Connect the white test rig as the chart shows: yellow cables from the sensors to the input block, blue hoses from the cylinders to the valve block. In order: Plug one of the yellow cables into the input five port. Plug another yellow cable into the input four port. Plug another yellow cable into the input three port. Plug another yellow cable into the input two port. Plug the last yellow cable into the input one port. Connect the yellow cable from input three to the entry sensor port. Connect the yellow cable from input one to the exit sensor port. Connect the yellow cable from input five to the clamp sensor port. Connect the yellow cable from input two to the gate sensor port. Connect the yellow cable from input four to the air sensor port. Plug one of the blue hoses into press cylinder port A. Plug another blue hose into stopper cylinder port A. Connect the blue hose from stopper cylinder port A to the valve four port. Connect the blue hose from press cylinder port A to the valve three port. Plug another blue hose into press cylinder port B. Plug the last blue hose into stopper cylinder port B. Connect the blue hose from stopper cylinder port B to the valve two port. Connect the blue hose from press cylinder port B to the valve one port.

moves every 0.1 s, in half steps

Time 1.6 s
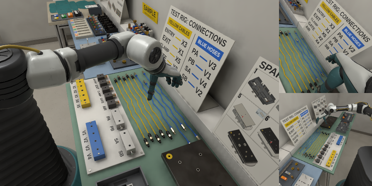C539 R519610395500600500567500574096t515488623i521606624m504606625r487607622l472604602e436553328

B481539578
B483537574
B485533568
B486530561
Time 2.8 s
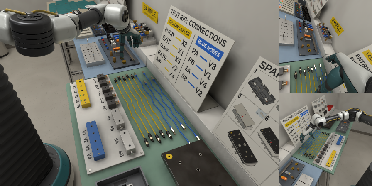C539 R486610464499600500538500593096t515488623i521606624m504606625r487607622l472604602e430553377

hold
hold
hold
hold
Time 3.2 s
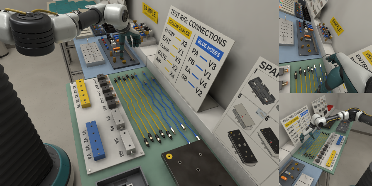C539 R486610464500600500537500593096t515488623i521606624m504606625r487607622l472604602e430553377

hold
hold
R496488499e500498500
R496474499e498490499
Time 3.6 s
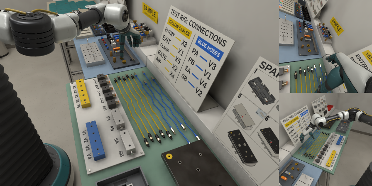C539 R486609464499600500538500593096t515488623i521606624m504606625r487607622l472604602e430553377

R496462499e497482500
R496466499e497484500
R496480499e497494500
Re497506503
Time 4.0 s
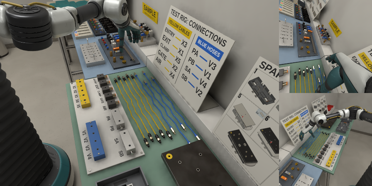C539 R486604464500600500538500593096t515488623i521606624m504606625r487607622l472604602e430549377

hold
hold
R496496499
hold
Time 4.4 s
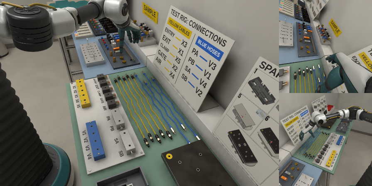C539 R486604464500600500538500593096t515488623i521606624m504606625r487607622l472604602e430549377

hold
Ri498500500m500487500r500495501
Ri496500500m500461491r500472499l501485506
Ri495500500m501444468r501440477l505454502
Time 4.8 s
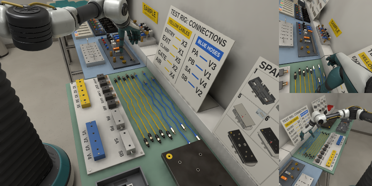C539 R486604464500600500538500593088t515488623i518605624m504577621r487586622l473594607e430549377

Rm502455454r502443452l507437477
Ri498500500m502479461r505469448l506455454
Rm501495480r502494470l504484459
Rr500500490l501500481
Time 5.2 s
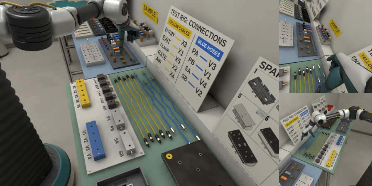C539 R486604464500600500538500593072t515488623i515605624m506544575r490541568l478539564e430549377

Rr500500498l500501494
Rr500500498
R497498497498500499500
R497504495497500497500l501500499
R498510490494502498500
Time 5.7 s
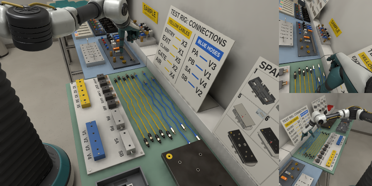C539 R486605464500600499538500593072t515488623i515606624m506544575r490540566l478539560e430549377

R499516483490502496500
R500522479488502495500
R501528474485502492500
R501534469482504490500
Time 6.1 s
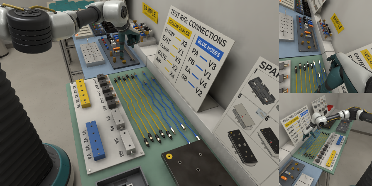C539 R487609460503600492539506592072t515488623i515606624m506544575r490540566l479539560e429551376

R502538462481504489500
R503540457476504487500
R503540454475504486500
R502544452476504485500
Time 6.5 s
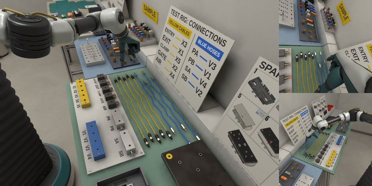C539 R488618451510597477543516589072t515488623i515606624m506544575r490540566l479539560e428554375

R503544444473504482500
R503542442472504481500
R500540439472504478500
R502536438471502475500
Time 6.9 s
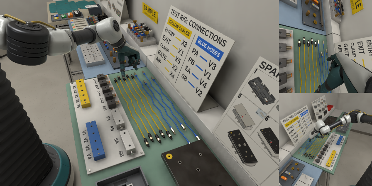C539 R490626440521589460548526584072t515488623i515606624m506544575r490540566l479539560e426557372

R497532436471500472500
R496528438471500472500
R493522438473500471500
R492520440474498469500
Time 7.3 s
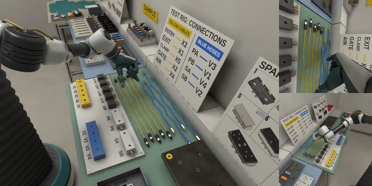C539 R491632427537575444553532578072t515488623i515606624m506544575r490540566l479539560e424561368

R488514441476496466500
R484510446478494465500
R480504450481492464500
R476500455482490466500
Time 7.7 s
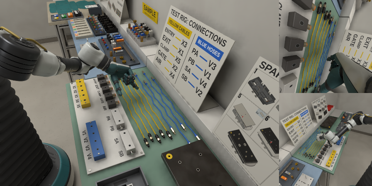C539 R489635416554555436558530576072t515488623i515606624m506544575r490540566l479539560e420563363

R469496460485488466500
R460496467492488467500
R446498477506490468500
R430502489525494474500
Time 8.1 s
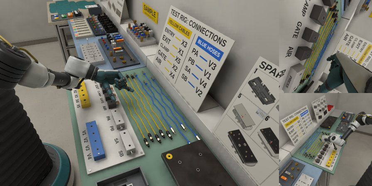C539 R482634409569539439558521579072t515488623i515606624m506544575r490540566l479539560e415565356

R421504502543500482500
R420506512557506489500
R423504521565512496500
R428500525568514501500
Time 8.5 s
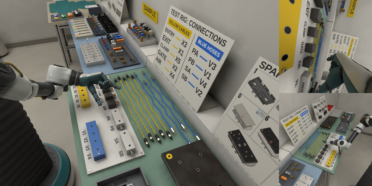C539 R467636411571551452561487578072t515488623i515606624m506544575r490540566l479539560e406570349

R432494526565514504500
R438490525565514504500
R444486525563514504500
R446482525563514504500
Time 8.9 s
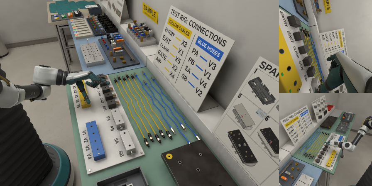C539 R455635417566570473568458559072t515488623i515606624m506544575r490540566l479539560e399574344

R451478523557512505500
R455476521554512505500
R460474518550510504500
R464474517546510503500
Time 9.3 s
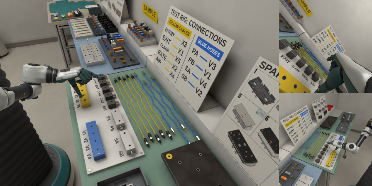C539 R446631421563578496574442534072t515488623i515606624m506544575r490540566l479539560e392577341

R468474515543510503500
R473476513538508502500
R477476511533506502500
R481480510528506501500
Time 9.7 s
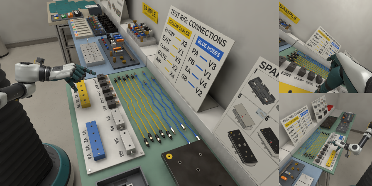C539 R440627424562577513576436514072t515488623i515606624m506544575r490540566l479539560e388578339

R484482510523506501500
R486486507518504500500
R489488506513502501500
hold
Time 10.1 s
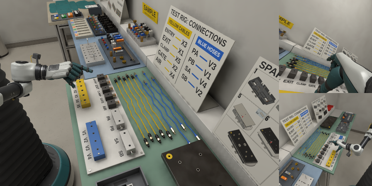C539 R438624425562575522577436503072t515488623i515606624m506544575r490540566l479539560e385579338

hold
R499498504500500500500
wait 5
R496496505
hold
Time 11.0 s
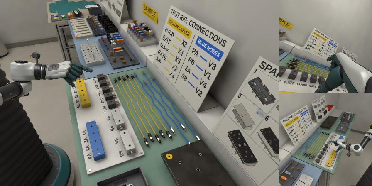C539 R437624425562575523577436502072t515488623i515606624m506544575r490540566l479539560e384580338

hold
hold
R519510524496500510500t500511502i500489502
R540522546493500520500
